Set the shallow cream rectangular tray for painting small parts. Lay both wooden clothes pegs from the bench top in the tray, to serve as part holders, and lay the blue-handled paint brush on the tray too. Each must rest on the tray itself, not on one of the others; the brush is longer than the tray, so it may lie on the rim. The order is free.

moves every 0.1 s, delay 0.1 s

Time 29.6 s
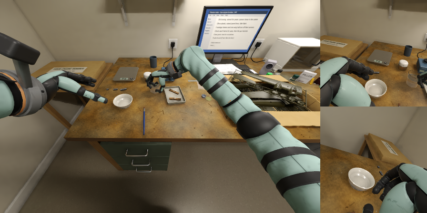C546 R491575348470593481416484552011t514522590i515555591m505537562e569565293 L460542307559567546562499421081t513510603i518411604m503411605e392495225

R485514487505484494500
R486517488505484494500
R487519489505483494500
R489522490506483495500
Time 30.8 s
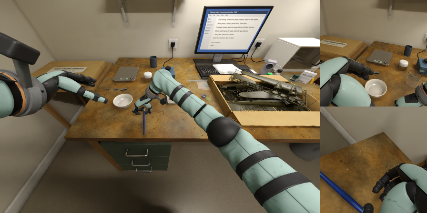C546 R479604338501600491401500490012t514523590i515557592m505537563e547570291 L460542307559567546562499421081t513510603i518411604m503411605e392495225

hold
hold
hold
R502498499
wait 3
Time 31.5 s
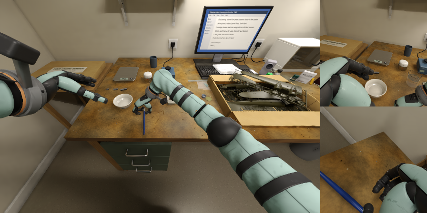C546 R479604338501600491400500490012t514523590i515557592m505537563e547570291 L460543307559567546562499421081t513510603i518411604m503411605e392495225

R502508496
R503517495
R503517495
R502513496
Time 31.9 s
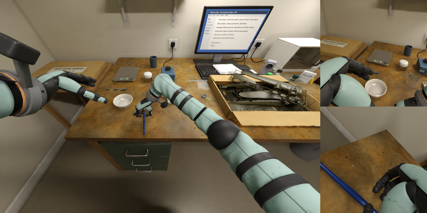C546 R479609337501600491400500490012t514523590i515557592m505537563e548572291 L460543307559567545562499421081t513510603i518411604m503411605e392495225

R502510497
R502507498
hold
hold
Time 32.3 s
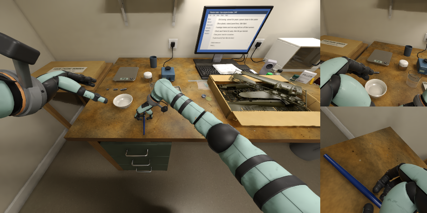C546 R480614337501600491400500490012t514523590i515557591m505537563e549575290 L460542307559567546562499421081t513510603i518411604m503411605e392495225

Rt501502500i500497500
Rt500505500i500495500
hold
Rt500503500i500495500
Ri500496500
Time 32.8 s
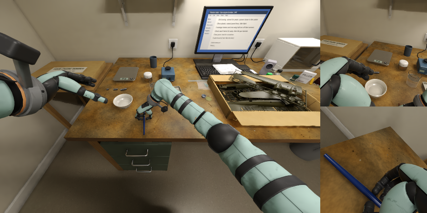C546 R480614337501600491400500490005t514527590i515553591m505537563e549576290 L460543307559567546562499421081t513510603i518411604m503411605e392495225

Rt500501500i500496500
Rt500502500i500496500
Rt500502500i500496500
Rt500501500i500499500
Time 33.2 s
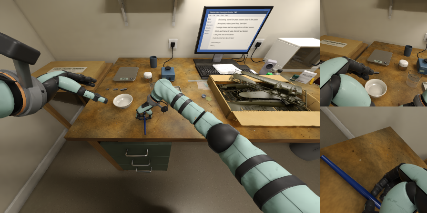C546 R480614337501600491400500490002t514528590i515548591m505537563e549576290 L460543307559567546562499421081t513510603i518411604m503411605e392495225

Rt500501499i500499499m500500499
Rt501502498i501497498m500500497
hold
R501496498t500503499m500500497
R501492498i500497499m500500497
R501488499
R501485499t500503499m500500497
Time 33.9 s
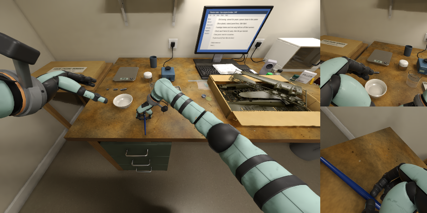C546 R480613337501600492400500490000t515529589i516547591m505537559e549575290 L460542307559567546562499421081t513510603i518411604m503411605e392495225

R501481499
R500479499i501497499m500500497
R501486499
R501494498
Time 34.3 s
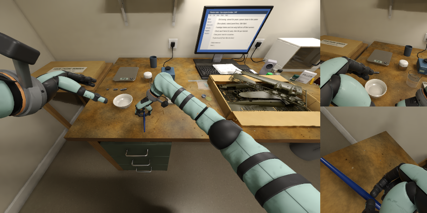C546 R480606337501600492400500490000t515529590i516547591m505537556e549572291 L460542307559567546562499421081t513510603i518411604m503411605e392495225

hold
hold
R510495508500508500500
R518491516500515500500
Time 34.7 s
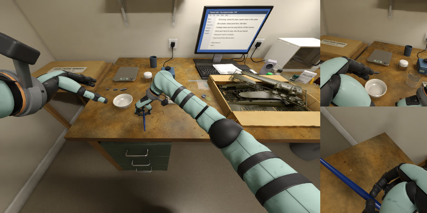C546 R480605337501600491400500490000t515529590i516546591m505537554e549571291 L460543307559567545562499421081t513510603i518411604m503411605e392495225

R520491518500517501500
R520492517500518501500
R519493516500518500500
R517493516500517500500
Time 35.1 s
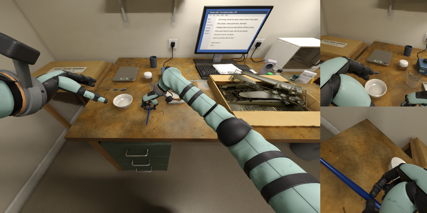C546 R487602345498600491401500515000t515529590i516546591m505537554e557571292 L460542307559567546562499421081t513510603i518411604m503411605e392495225

R517494516500517500500
R517494515500518500500
R516495514501518500500
R516495514501517500500
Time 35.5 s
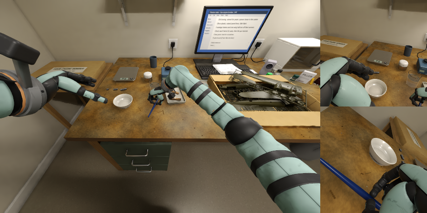C546 R495599352496600491409500541000t515529590i516546591m505537554e563570292 L460542307559567545562499421081t513510603i518411604m503411605e392495225

R517495514500517500500
R516496514500518500500
R516496515500518500500
R516496515500518499500
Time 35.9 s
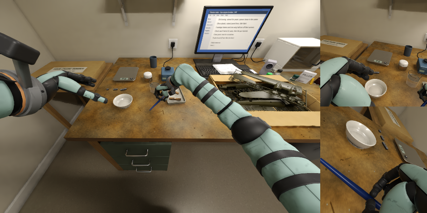C546 R501598359494600493423500564000t515529590i516546591m505537554e567569292 L460542307559567546562499421081t513510603i518411604m503411605e391495225

R516497514501518499500t501504499i500496498m500501500
R517498514501517500500
R517499515501517500500e502494502
R517500515500518500500
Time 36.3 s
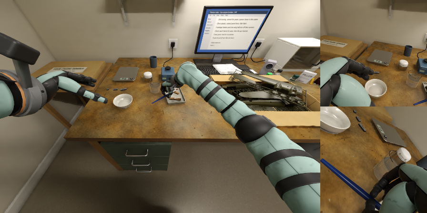C546 R509598366493600495444500583000t515529590i516546592m505537554e569568292 L460542307559567546562499421081t513510603i518411604m503411605e392495225

R518501516500518500500
R517502516501517500500
R518506516501517500500
R518509516500517499500
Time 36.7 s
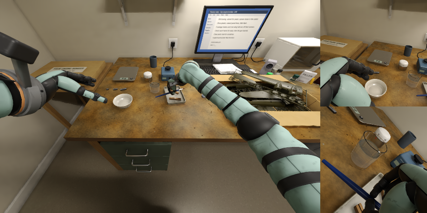C546 R516599374491600497468500595000t515530590i516546591m505538554e569565293 L460542307559567546562499421081t513510603i518411604m503411605e391495225

R515513514500513499500
R512516510501508500500
R508515505
R504512502
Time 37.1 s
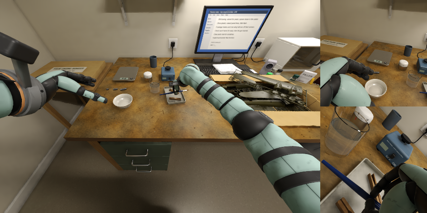C546 R523605381491600498487501599000t515530590i516546591m505538554e566565293 L460542307559567546562499421081t513510603i518411604m503411605e392495225

R502508500
R501504498
hold
hold
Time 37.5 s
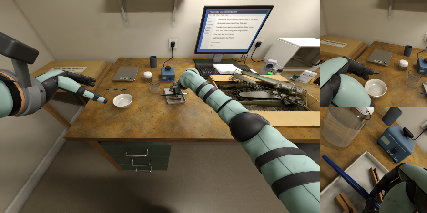C546 R523609382491600499487500599000t515530590i516546591m505538554e564567293 L460542307559567546562499421081t513510603i518411604m503411605e391495225

hold
Rt500502499i500498499
Rt500500501i500500501
Rt500499500i500501500
Rt500498500i500502500
Rt500497500i500503500
Rt500497500i499503500
Rt500495500i499504500
